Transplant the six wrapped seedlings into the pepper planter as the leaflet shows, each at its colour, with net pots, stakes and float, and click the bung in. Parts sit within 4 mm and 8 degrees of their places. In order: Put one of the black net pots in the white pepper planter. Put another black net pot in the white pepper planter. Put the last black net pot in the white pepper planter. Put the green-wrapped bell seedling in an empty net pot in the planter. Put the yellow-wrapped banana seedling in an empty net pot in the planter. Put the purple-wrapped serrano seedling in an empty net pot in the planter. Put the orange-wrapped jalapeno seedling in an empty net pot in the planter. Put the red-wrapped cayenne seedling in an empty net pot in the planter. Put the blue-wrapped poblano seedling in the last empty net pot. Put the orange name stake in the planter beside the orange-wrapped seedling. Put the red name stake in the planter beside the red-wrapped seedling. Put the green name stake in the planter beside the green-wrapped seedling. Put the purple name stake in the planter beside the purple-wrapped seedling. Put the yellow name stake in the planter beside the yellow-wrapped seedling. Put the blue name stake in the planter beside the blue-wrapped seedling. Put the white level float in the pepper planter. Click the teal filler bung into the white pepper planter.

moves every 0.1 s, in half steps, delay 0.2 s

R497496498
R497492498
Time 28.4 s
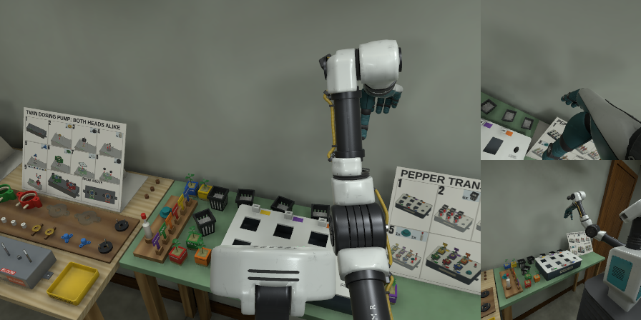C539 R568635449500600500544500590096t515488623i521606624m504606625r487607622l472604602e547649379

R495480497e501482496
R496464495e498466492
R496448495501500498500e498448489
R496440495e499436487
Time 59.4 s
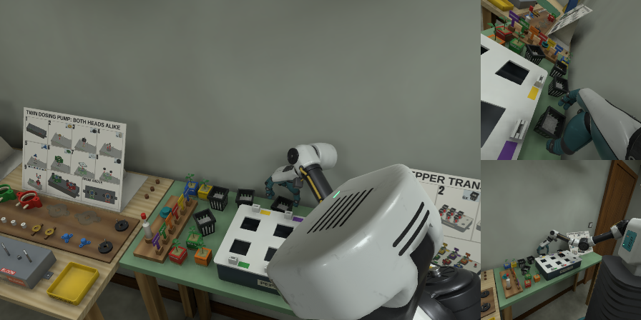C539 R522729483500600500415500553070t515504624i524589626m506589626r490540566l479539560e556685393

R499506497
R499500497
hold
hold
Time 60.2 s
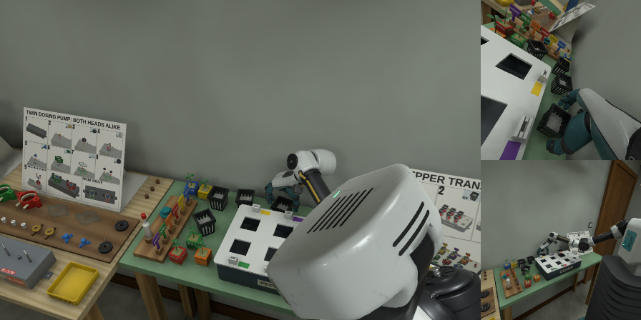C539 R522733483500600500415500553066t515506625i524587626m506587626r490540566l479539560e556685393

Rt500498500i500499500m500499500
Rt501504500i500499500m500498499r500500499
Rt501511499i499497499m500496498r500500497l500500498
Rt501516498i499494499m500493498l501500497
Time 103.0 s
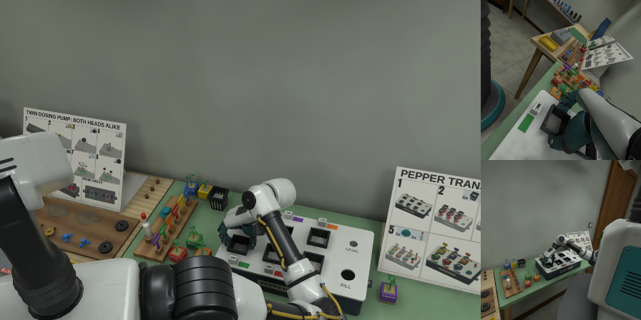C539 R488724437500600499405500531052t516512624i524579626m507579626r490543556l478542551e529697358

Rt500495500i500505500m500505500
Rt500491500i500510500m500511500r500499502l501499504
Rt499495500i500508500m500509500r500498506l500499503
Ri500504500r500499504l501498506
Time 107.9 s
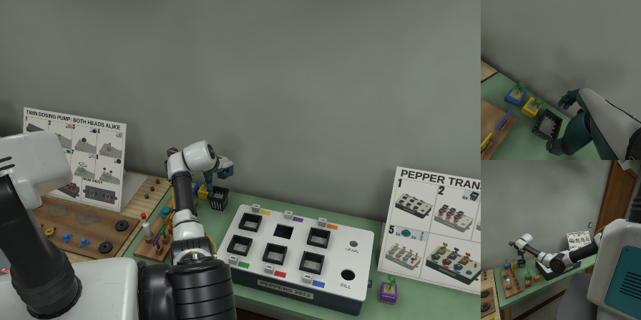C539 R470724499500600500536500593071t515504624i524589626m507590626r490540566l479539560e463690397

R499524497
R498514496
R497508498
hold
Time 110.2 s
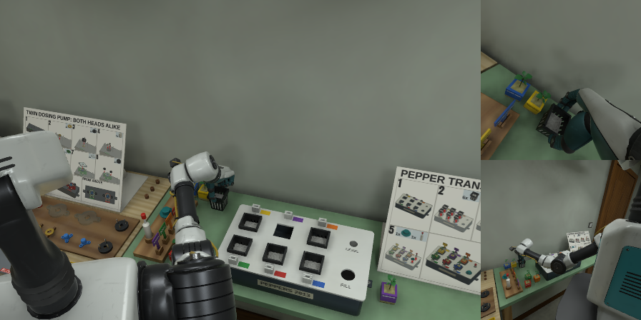C539 R471733499500600500536500593051t515513624i524580625m506579625r490541558l479540553e464692396

Rt500515498r500501499l500501499
hold
R499496497
Rr499502499
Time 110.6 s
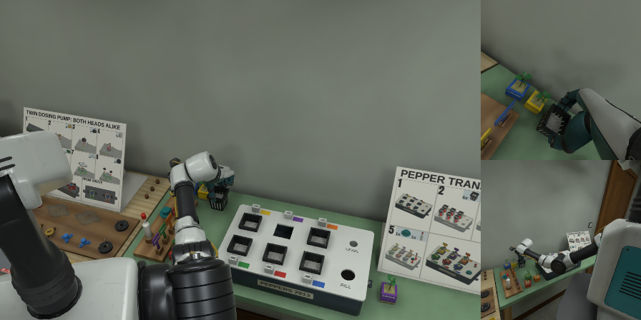C539 R470733499500600500536500593051t515513624i524580625m506579625r490542556l478542551e464692396

R499494497
R499482497
R499466497501498498500
R501442496501488498500
R504424491500480500500
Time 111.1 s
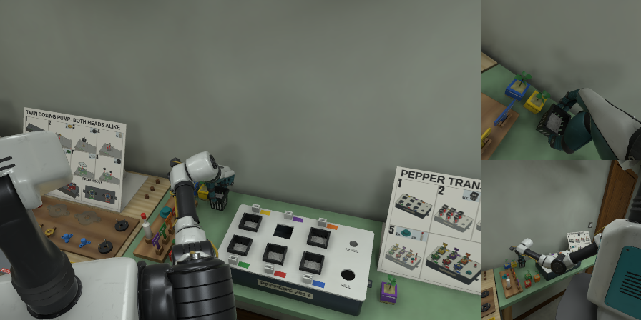C539 R471732499500600500536501593051t515513624i524580625m506580625r490543556l478542551e464692396

R514412483500470500500
R525410473500464500500
R533422464500460500500
R539434459500458500500
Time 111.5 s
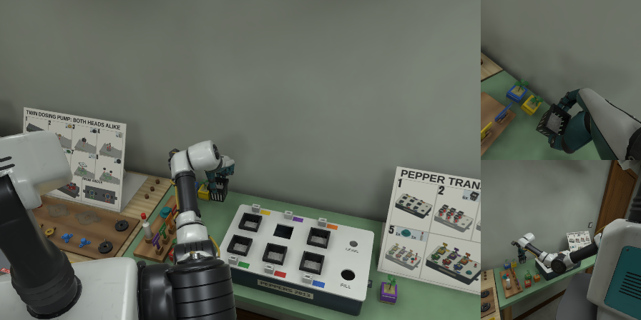C539 R472720497500600500525500597051t515513624i524580625m506580625r490543556l478542551e465692396

R540450454500458500500
R542460454500460500500
R544472452497460501500
R546478451497460501500
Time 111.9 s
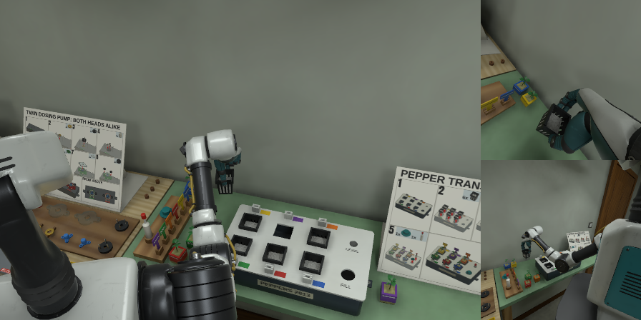C539 R480706489501600501495499600051t515513624i524579625m506579625r490543556l478542551e479695394

R546484451499460502500
R547486450500460500500
R548490448499458502500
R546494449499460502500
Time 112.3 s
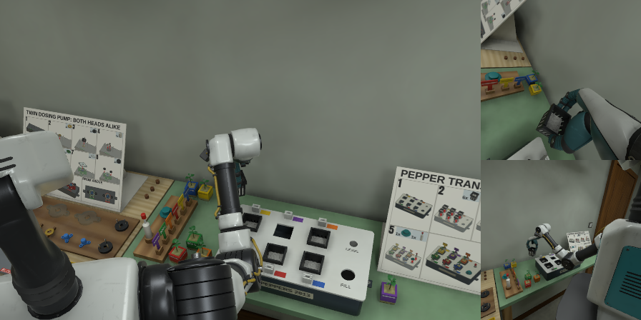C539 R488703482500600500472500596051t515513624i524580625m506580625r490543556l478542551e491696392

R546496451499460502500
R546496451499460502500
R547496450499460502500
R547498450499460502500
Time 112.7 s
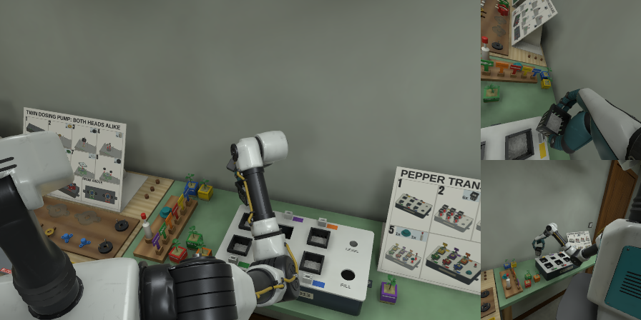C539 R497702472501600501447500585051t515513624i524580625m506580625r490543556l478542551e511695385

R546498451500460500500
R546500451500460500500
R546500451499460502500
R546502451499460502500
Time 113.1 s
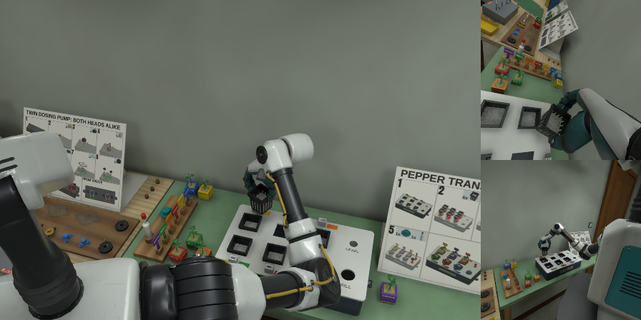C539 R507702462501600501424500565051t515513624i524579625m506580625r490543556l478542551e533685375

R544502455499464502500
R535504461500470500500
R526506472500476500500
R517508478500482500500
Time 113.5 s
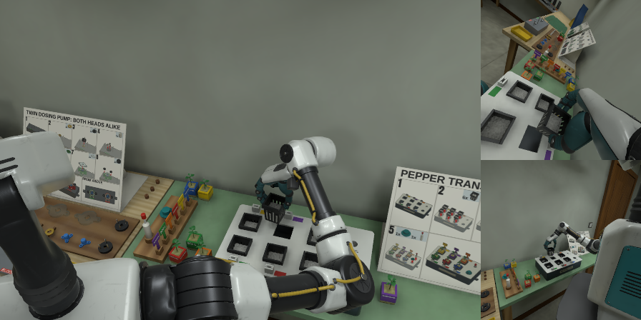C539 R516703453500600500410500543051t515513624i524580625m506580625r490543556l478542551e544676368

R509510487499490502500
R503508495
R498504499
hold
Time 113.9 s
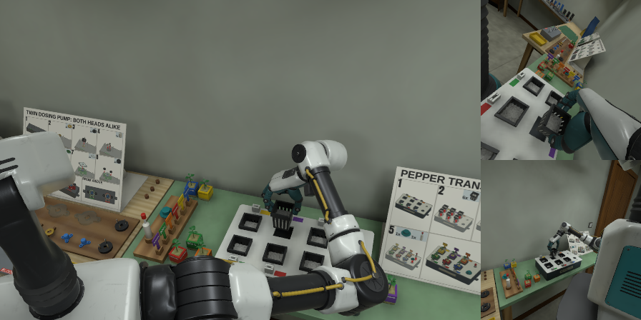C539 R520706449499600500406499533051t515513624i524580625m506580625r490543556l478542551e545674366

hold
R498496499
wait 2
R499510497499500497500
R501526496
R501546496
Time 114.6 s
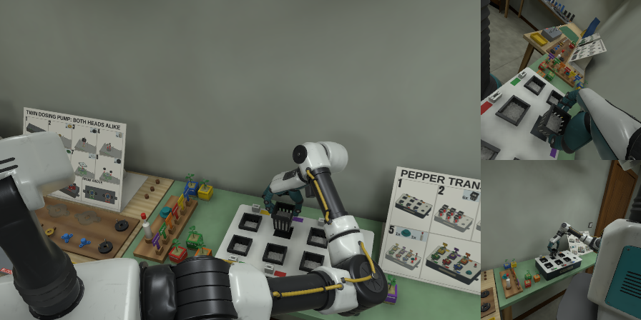C539 R520706449499600500406499534051t515513624i524580625m506580625r490543556l478542551e545675367

R499556497
R499556497
R498548499
R498534499
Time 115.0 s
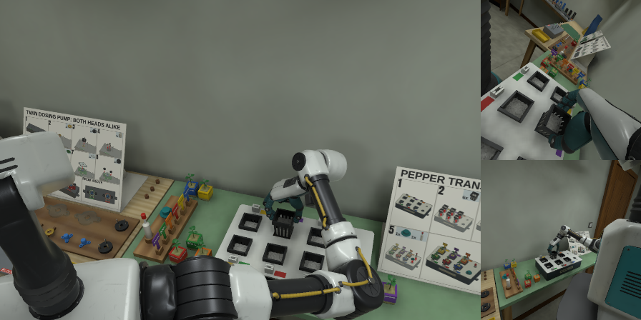C539 R520716449500600500406500533051t515513624i524580625m506580625r490543556l478542551e542679365

R497526498
R498514499
R498510499t500511499i499494500m500494499
Rt500504500i500498500m500498500
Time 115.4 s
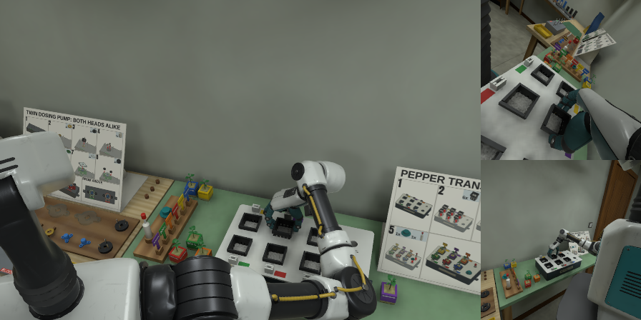C539 R520723449500600500406500533051t515513624i524580625m506580625r490543556l478542551e540683365

R498500499t500499500i500501500m500501500
Rt500497500i500503500m500503500
Rt500495500i500505500m500505500
Rt500491500i500509500m500510500r500498504l500498503
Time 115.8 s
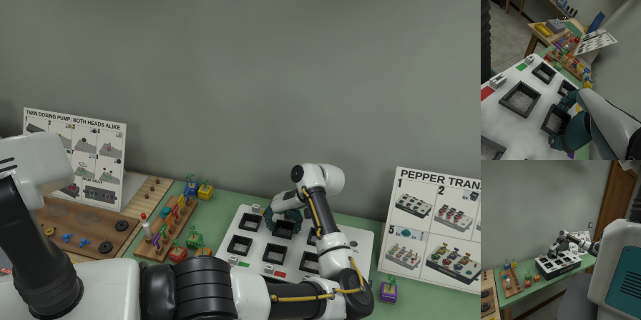C539 R520724449500600500406500533053t515512624i524581625m506581626r490543556l478542551e540683365

Rt500493500i500506500m500510499l500499503
Rt500496500m500508499r500498507l501498505
Rm500502500r500500504l501499503
Rt501500500m500498500r500500502
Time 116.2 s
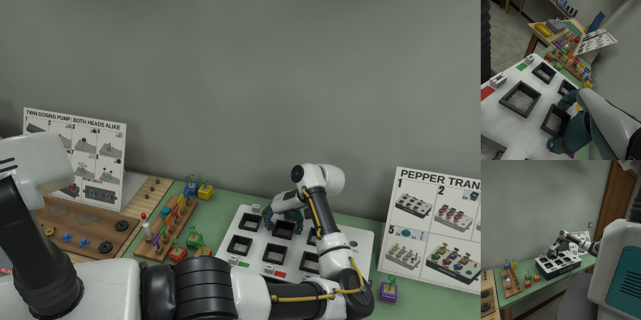C539 R520724449500600500406500534071t514504624i524589625m506591625r490541559l478541554e540683365

Rr500500502l500500502
Rm500498500
Rm500499500r500500502
Rr500500502l501500502
R498486499
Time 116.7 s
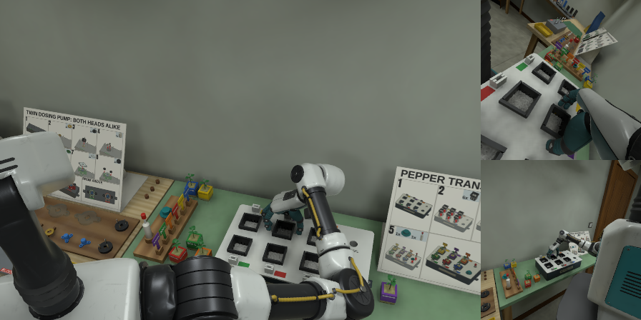C539 R520724449500600500406500533071t515504624i524589625m506590625r490541564l478540558e540683365

R498464499
R480452501r500499501
R446460503
R410476506500498500500
R388488510
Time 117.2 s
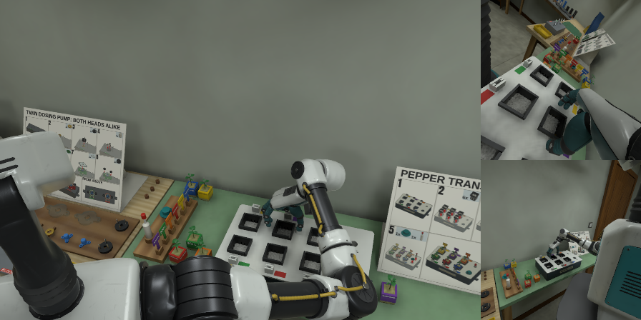C539 R518718449500600500406500534071t515504624i524589625m506590625r490540566l479540559e540682366

R380494515t500505500i500494500m500495500
R379498514
R380498512500498500500t500505500i500494500m500495500
R381498510t500505500i500496500m500495500
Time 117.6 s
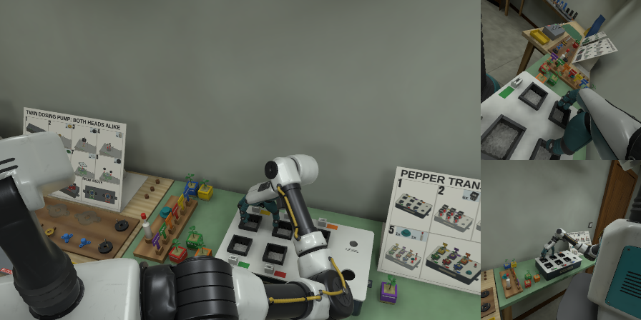C539 R501717451500600500405500533069t515505624i524588625m506589625r490540566l479540559e529691371

R378498511
R381502510500498500500t500504500i500498500m500498500r500500499
R385504511t500502500i500499500m500499500r500501500
R399510508t500504500i500498500m500498500r500500499
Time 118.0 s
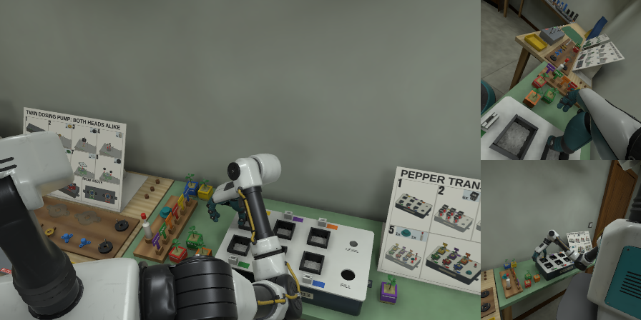C539 R475717454500600500405500532055t515511624i524581625m506582625r490540566l479540559e498704379

R419514507t499500500i500501500m500499500r500500501
R442518505i500501500r500499500
R465516503r500500501
R481512500t500499500r500501500
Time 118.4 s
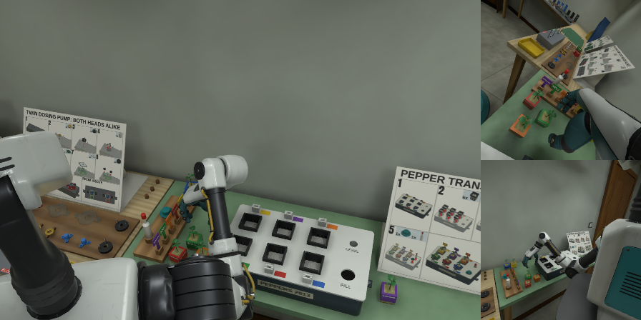C539 R458719456500600500405500531051t515514624i524580625m506580625r490540566l479540559e482705381

R492506497r500501500
R497502498
Rl500499500
hold
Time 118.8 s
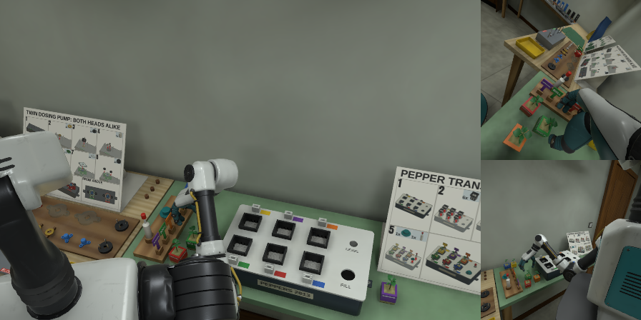C539 R454722456500600500405500531053t515513624i524581625m506581625r490541566l479540559e476706380

hold
R497508498500496500500
R497524498500494500500
R497546498
R499558497
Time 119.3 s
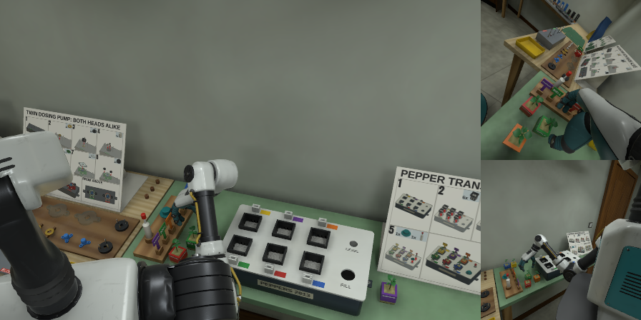C539 R453724456500600500405500530053t515513624i524581625m506581625r490541566l479539559e476706380

R499554497
R499542497
R498526499
R498520496
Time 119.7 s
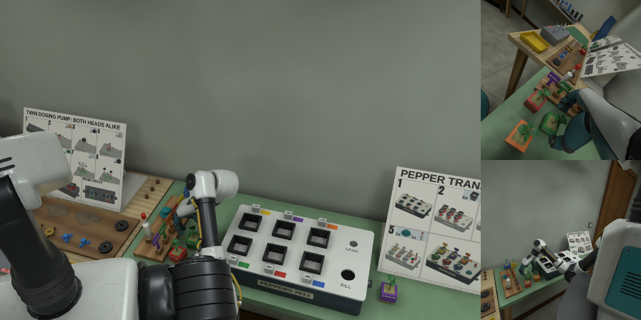C539 R454733456500600499404500529053t515513624i524581625m506581625r490541566l479539559e476707378

R497510498
R497506498
R498500499
hold
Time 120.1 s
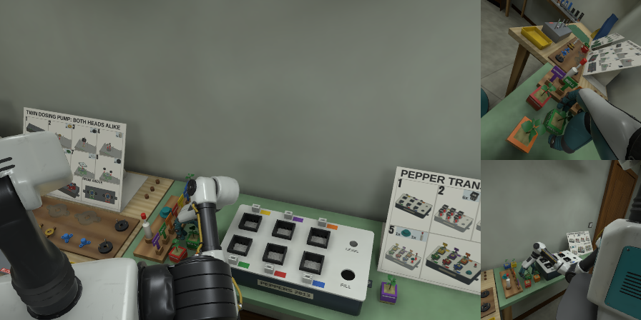C539 R453738456500600500404500529053t515513624i524581625m506581625r490541566l479539559e476708376

hold
Rt500512500i500488500m500488500
hold
Rt500512500i500488500m500488500
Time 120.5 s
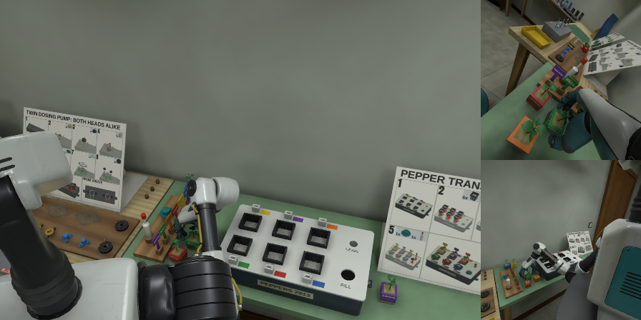C539 R453738456500600500404500529052t515513624i524580625m506580625r490541566l479539559e476708376

Rt500502500i500498500m500498500
Rt501504499m500499499r500500499
Rt501509498i499497499m500498499r500500497l500501498
Rt501512497i499495498m500495498l501500497
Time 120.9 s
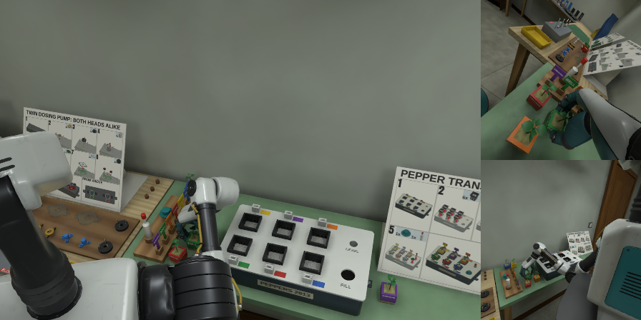C539 R453738456500600500404500529035t515520625i524571626m506571626r490541566l479539559e476708376

Rr500500497l501501497
Rt501512498i499492499m500493498r500500497l501501497
Rr500500497
Ri499493499r500500497l500500498
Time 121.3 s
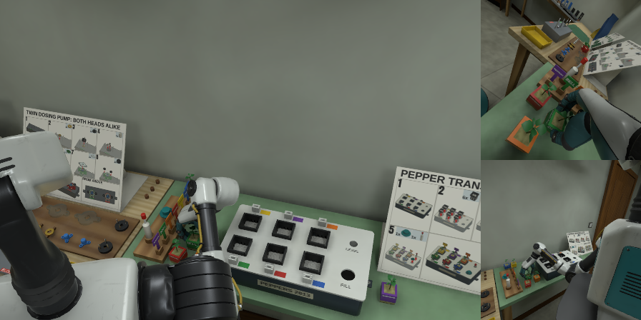C539 R454738456500600500404500529034t515522624i524571625m506571625r490541562l479540556e476708376

Rr500500497l500500498
hold
R498494499r500501497l500501498
R498484499
R499468497
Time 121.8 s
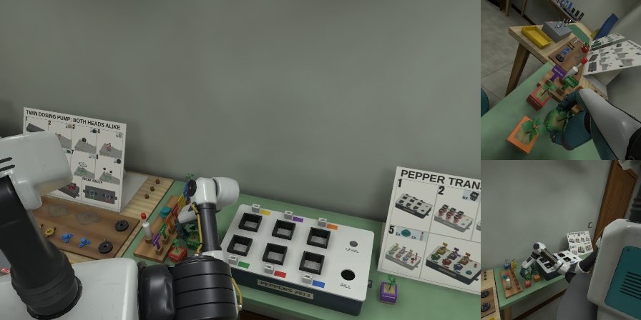C539 R453738456500600500404500529034t515521625i524570625m507570625r490541559l479540553e476708376

R499446497r500501499l500501499
R502426494
R508408491
R518398488500502500500r499501499
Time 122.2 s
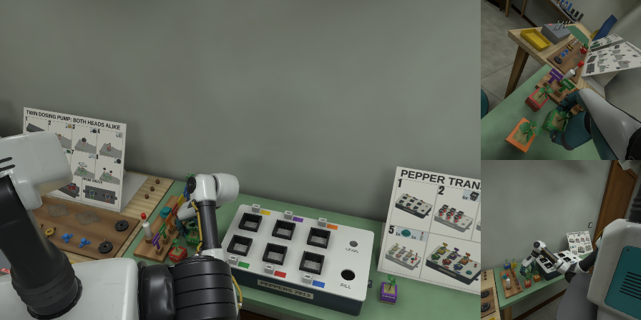C539 R454732456500600500404500529034t515521625i524570625m507570625r490542557l478541551e477707378

R532398480
R548406471500502500500
R566428462500502500500
R580450452500504500500
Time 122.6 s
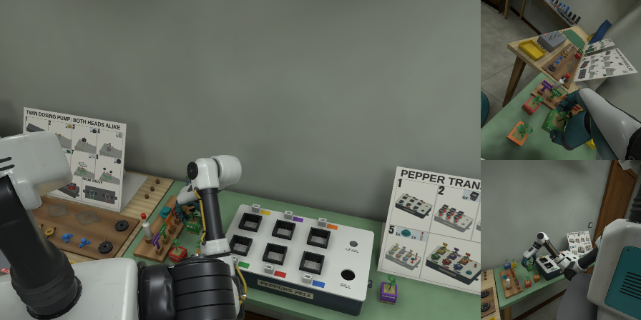C539 R457716454500600500404500529034t515521625i524570625m507570625r490543556l478542551e481705381

R590476447
R591490445499504502500
R583502450
R572504456
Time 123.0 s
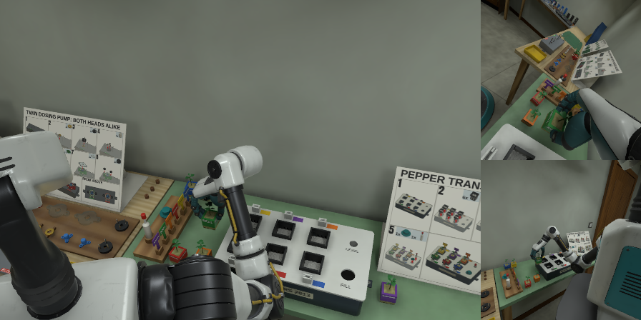C539 R474705445500600501405500531034t515521625i524570625m507570625r490543556l478542551e513701374

R551508466500502500500
R534512477
R515514488
R507512497
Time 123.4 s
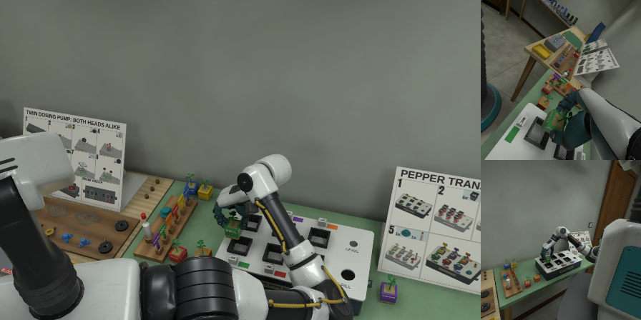C539 R487707437500600501406500533034t515521625i524570625m507570625r490543556l478542551e536689362

R500506500
hold
hold
Rt500513498i500494499
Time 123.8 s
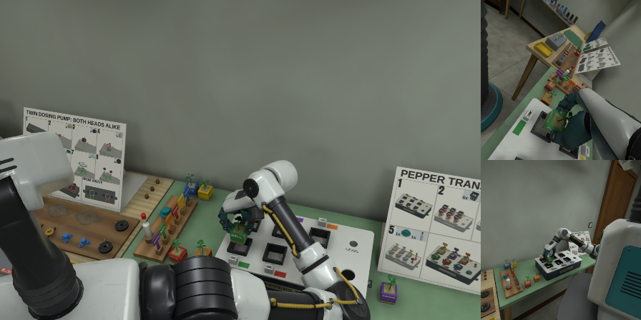C539 R489709437500600501406500533034t515521625i524570625m507570625r490543556l478542551e538688361

hold
hold
hold
hold
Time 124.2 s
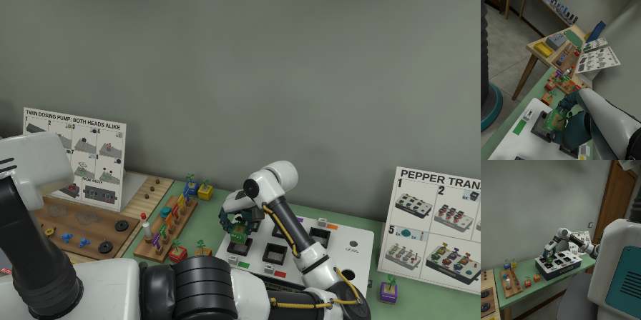C539 R489709436500600501406500533034t514522625i524570626m507570625r490543556l478542551e538688361

R494498501
hold
hold
hold
R498498499498500499500
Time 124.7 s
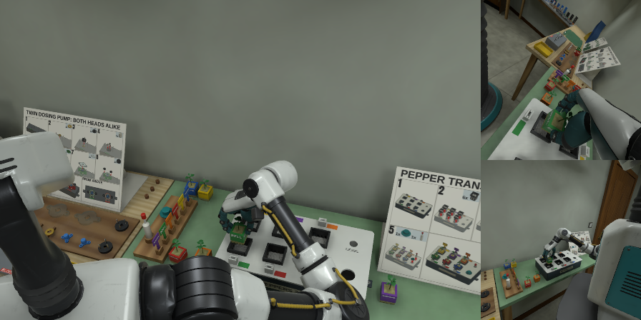C539 R488709437500600501406499533034t514522625i524570626m507570625r490543556l478542551e537688361

hold
hold
hold
R498512499
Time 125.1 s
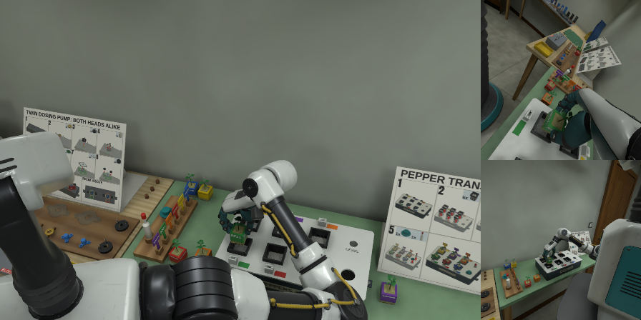C539 R489709437500600500406500533034t514522625i524570626m507570625r490543556l478542551e537689361

R499526497500502500500
R499540497
R498542499t502513497
R498538499
R498528499
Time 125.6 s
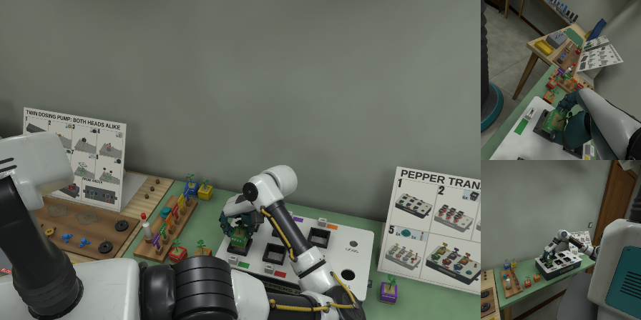C539 R489715436500600500406500534034t514522625i524570626m507570625r490543556l478542551e534692359

R498516499
R497510501t501509498i499495499m499496499
R497504501t500503500i500498500m500499500
Rt500499500i500501500m500501500
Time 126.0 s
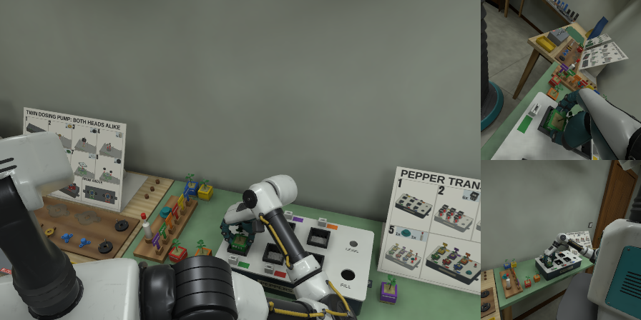C539 R489720436500600500406500534033t515522625i524570626m507570625r490543556l478542551e533694358

Rt500497500i500503500m500503500
Rt500496500i500505500m500505500
R497498498t500491500i500511500m500510500r500500503l501498502
Rt500494500i500508500m500508500r500499504l500499503
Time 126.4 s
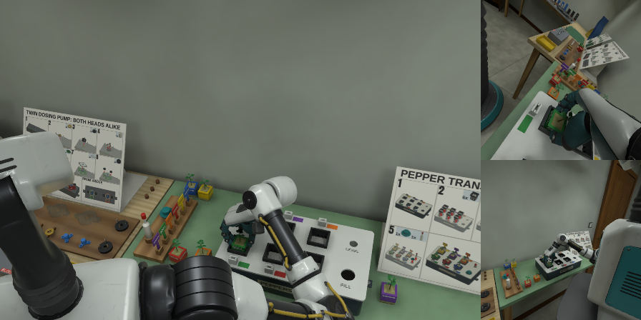C539 R489721437500600500406500534038t515519625i524572626m506572625r490543556l478542551e532695358

Rr500498507l501498506
Rm500501500r500499504
Rr500501503l500500502
Rr500500502l500500502
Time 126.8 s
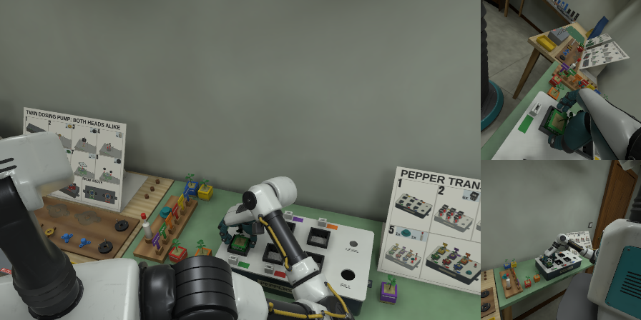C539 R489721436500600500406500534054t515513625i524581626m506581625r490541562l479540556e532695357

Rr500500502
hold
Rr500499501l500500501
Rr500499501
hold
R497484501r500500501l501500501
R497462501
